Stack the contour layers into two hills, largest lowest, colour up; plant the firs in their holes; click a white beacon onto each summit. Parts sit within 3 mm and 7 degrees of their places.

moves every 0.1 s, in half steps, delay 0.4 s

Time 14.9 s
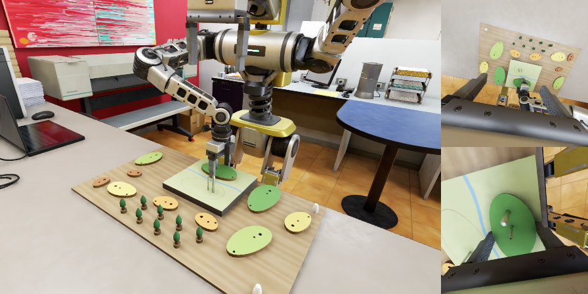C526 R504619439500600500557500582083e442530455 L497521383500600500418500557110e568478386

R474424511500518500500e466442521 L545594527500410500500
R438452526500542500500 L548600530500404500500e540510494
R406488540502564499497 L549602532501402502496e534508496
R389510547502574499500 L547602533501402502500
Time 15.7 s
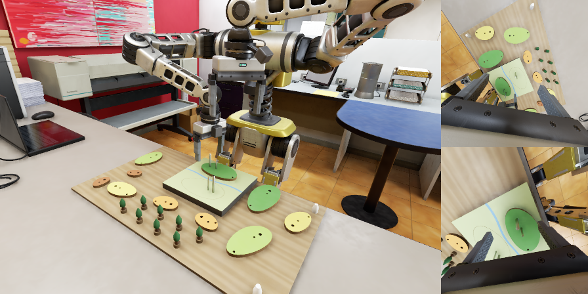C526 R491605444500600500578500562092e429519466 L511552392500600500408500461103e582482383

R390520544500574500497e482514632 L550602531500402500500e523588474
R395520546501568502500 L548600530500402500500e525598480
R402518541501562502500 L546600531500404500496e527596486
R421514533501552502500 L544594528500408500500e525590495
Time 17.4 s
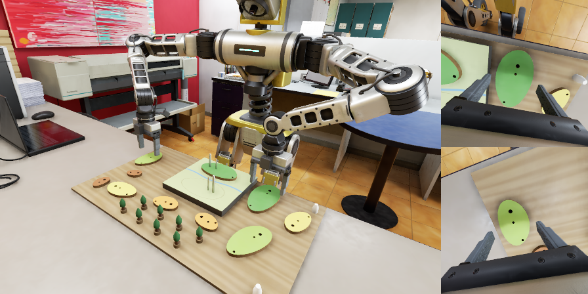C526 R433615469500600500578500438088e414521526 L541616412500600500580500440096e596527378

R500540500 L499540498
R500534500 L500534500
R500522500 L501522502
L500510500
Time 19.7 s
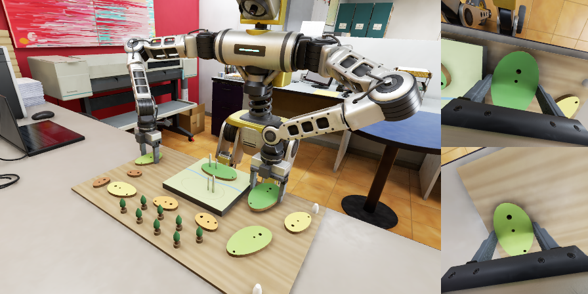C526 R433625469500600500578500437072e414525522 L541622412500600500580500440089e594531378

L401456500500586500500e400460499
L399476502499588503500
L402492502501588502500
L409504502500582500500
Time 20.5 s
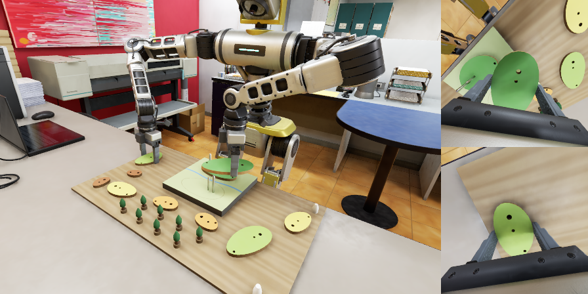C526 R433625469500600500578500437072e414525522 L510598412501600500496500400089e565514376

L480504499500520500500
L491502501
hold
hold
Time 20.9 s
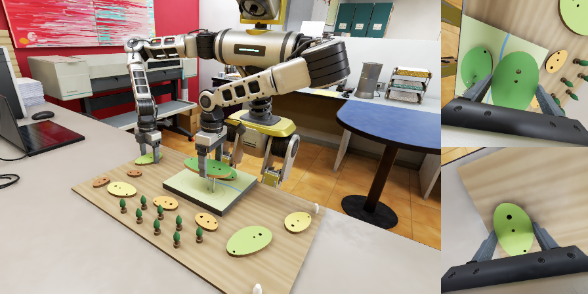C526 R433625469500600500578500437072e414525522 L495601412500600500451500413089e552517380

hold
hold
L502508499500502500500
L502516499
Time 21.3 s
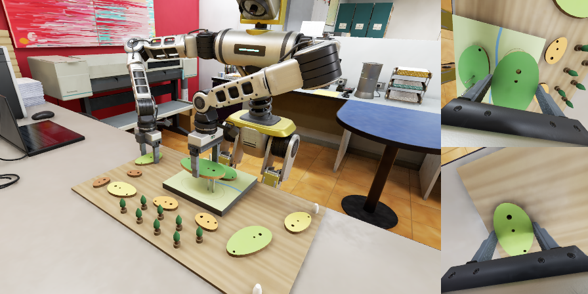C526 R433625469500600500578500437072e414525522 L492601413501600500444500417089e550518381

L500522500
L500524500
L500530500
L500538500e495518503
L500544500e493520505
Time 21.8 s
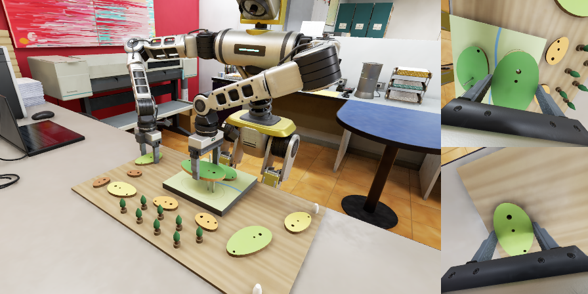C526 R433625469500600500578500437072e414525522 L492604412501600500443501418089e550519381

L500546500e490522507
L500540500
L500530500
L500516500
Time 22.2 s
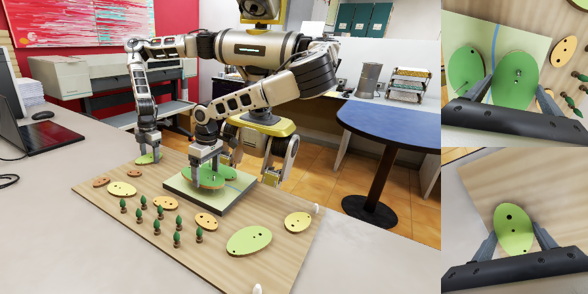C526 R433625469500600500578500437072e414525522 L492611412501600500443501418089e549523382

L500504500499500503500
hold
hold
R500482500 L500502500500500500511
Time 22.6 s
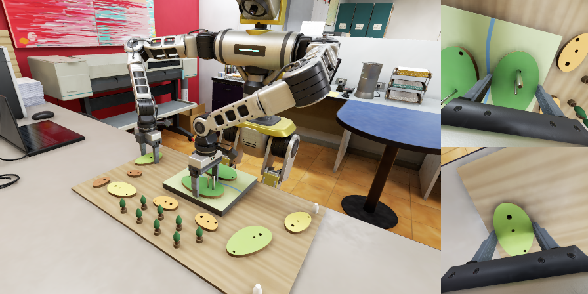C526 R433625469500600500578500437072e414525522 L492619412501600500443500418089e547527383

R506460498500496500500 L500498500
R526436489500482500500 L500484500
R550424478500466500500 L501462497501498502500
R581434466500444500500e493478451 L510436483500488500500
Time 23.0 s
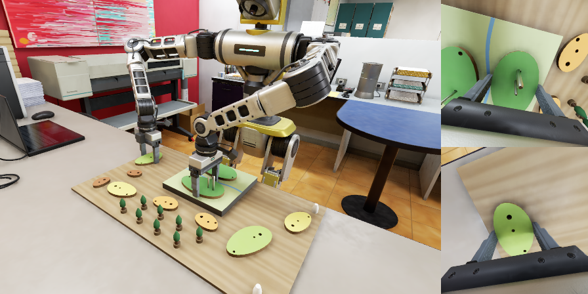C526 R433623469500600500578500437072e414525523 L492619412500600500443500418091e547527383

R607454455500426500500 L525426463500476500500
R620466451501420502500 L546458432500454500500
R623472449502418499500 L563504405500434500496
R623478449502416499500e528494354 L573526394502426499500
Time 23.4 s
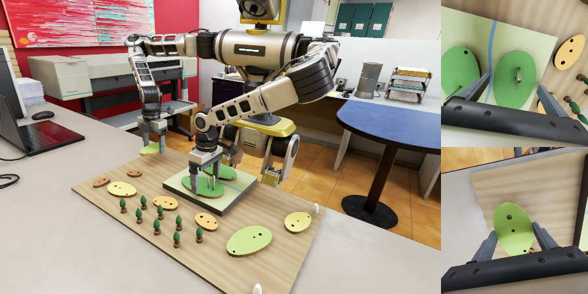C526 R444609464500600500591500459072e413520520 L493611411500600500446500416100e550523381

R623484449500416500500e548496351 L574530393502426499500
R620490451499420498500e561500363 L571528395500428500500
R610496455501426497500 L566526401500432500497
R593498462499438498500 L555522418499442498500e544506501
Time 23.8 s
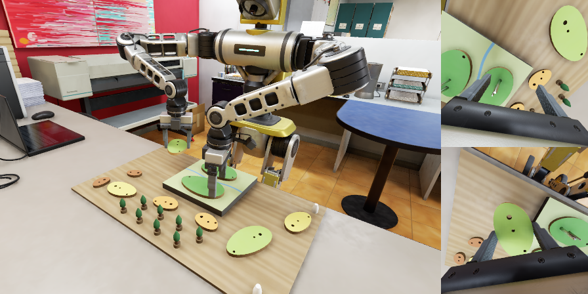C526 R467603455499600501599500513072e414520499 L503607395500600500480500402096e562519377

R574498471499450498500 L543516436499456498500e530498501
R550500480499466498500 L528512456499470498500
R528500488500480500500 L517506471498482501500
R513498494 L506502488498492501500
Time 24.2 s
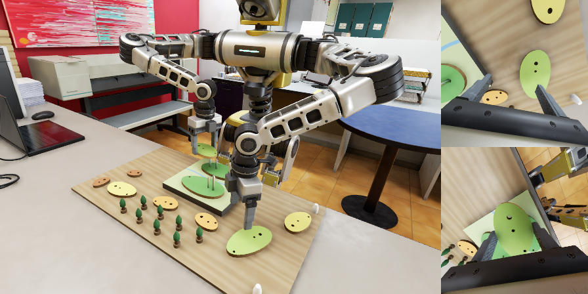C526 R492601445499600500575500566072e427520469 L519613373500600501533501406093e580522375

hold
L500500500
hold
hold
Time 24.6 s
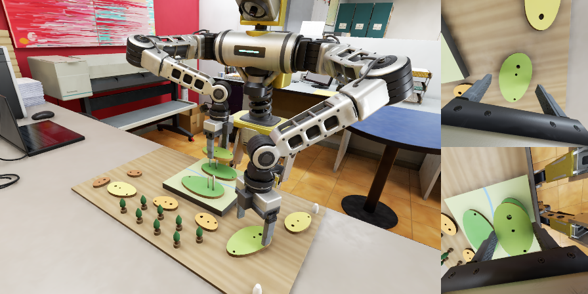C526 R501601441499600500558500581072e436521458 L524616365500600500552500414093e585522375

R500508500 L500510500
R500514500500498500500 L498520501
R499520498 L498534501
R499522498 L500540500
R500526500 L500534500
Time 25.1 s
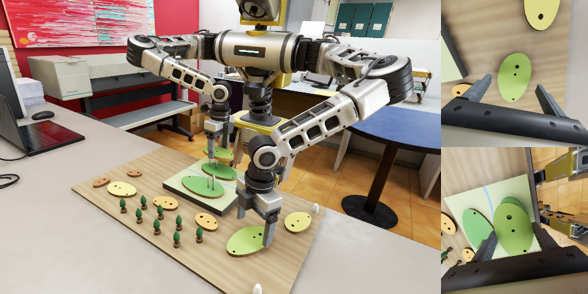C526 R502601441499600500558500581072e437521458 L524616365500600500552500415093e585523375

R500530500 L500520500
R500538500 L500510500
R500542500 L500502500500500500474
R500534500 L500500500
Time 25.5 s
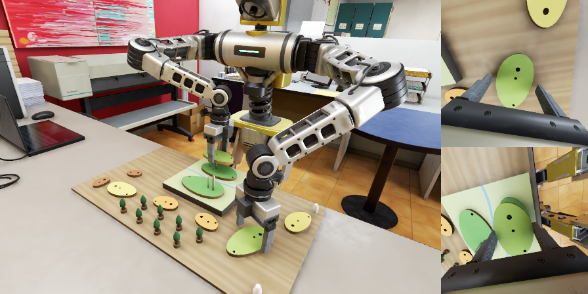C526 R501605440499600500558500582072e437523458 L524622365500600500552500415093e583526376

R500524500
R500512500
hold
hold
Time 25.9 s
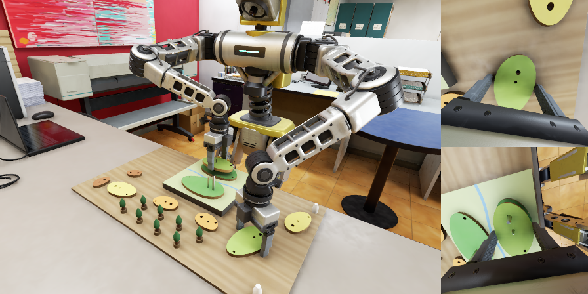C526 R501613441499600500558500582072e438529458 L524625365500600500552500415076e582528376

R500500500500500500512
hold
hold
hold
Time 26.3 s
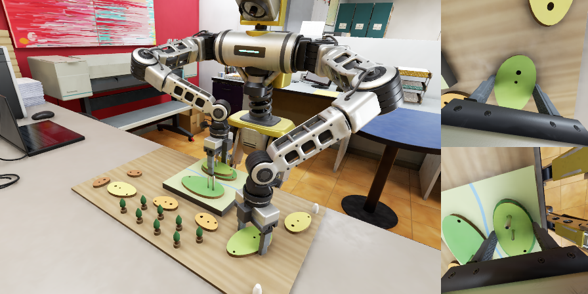C526 R501616441499600500558500582072e439531458 L524625365500600500552500415076e582528376

R498492501
R498476501
R491452497500510500500
R477428491500528500500e475452517
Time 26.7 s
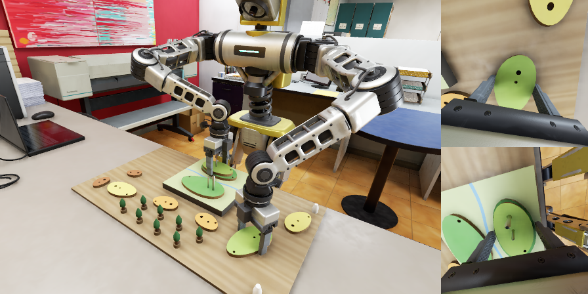C526 R502617440500600500558500582084e439531458 L524625365500600500552500415076e582528376

R454436483500552500500e464456532 L498490501
R431472477500576500500e455482548 L498474501
R416504473502592499500e452504557 L490452514500510500500
R412514471500598500500e458512556 L476428536500524500500
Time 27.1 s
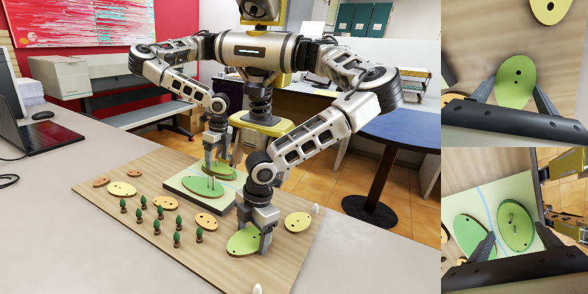C526 R500609440500600500562500578084e437527458 L524625365500600500552500415076e582528376

R412516471500598500497e466510550 L462418558502540499500
R412516471500598500500e473512545 L449420577502554499500
R411516469498598501500e480510538 L439430591500564500500
R409518470499598503500e484512533 L433448600500568500500
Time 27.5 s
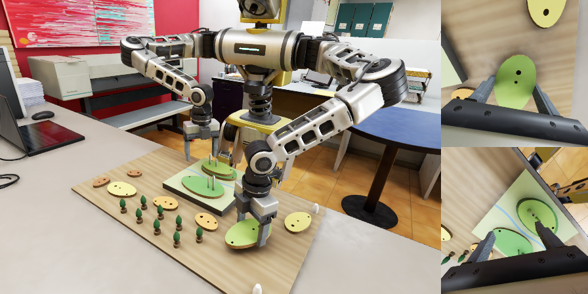C526 R484604435500600500596500529084e428522468 L523617367500600500547500412076e582524375

R412518471500598500500e490514524 L432468603502570499500
R412518471500598500500e492510520 L434492601502570499500
R412518471500598500500 L439506591500564500500
R412516471498598501500 L450514576501552502500
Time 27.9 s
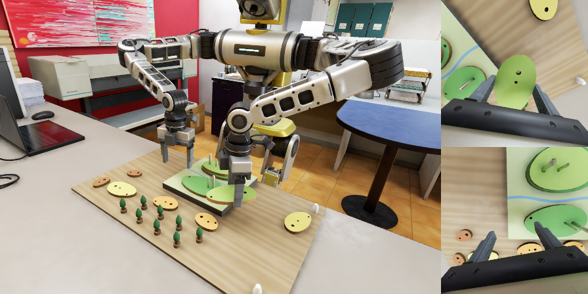C526 R465607428500600500590500456081e422525478 L511601385500600500506500400076e577516375

R412516471499596503500 L464514554501536502500
R417516472501592502500 L478508535501524502500
R427514475500582500500 L488504518500514500500
R440512480498566501500 L495502506
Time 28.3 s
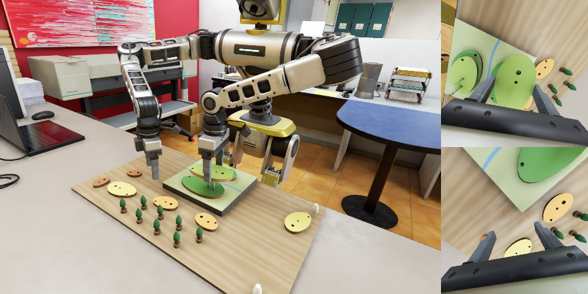C526 R443612421501600500527500404081e420528483 L496600407500600500454500411076e555516379

R457508486498548501497 L498500501
R473504489500530500500
R485502493500516500500
hold
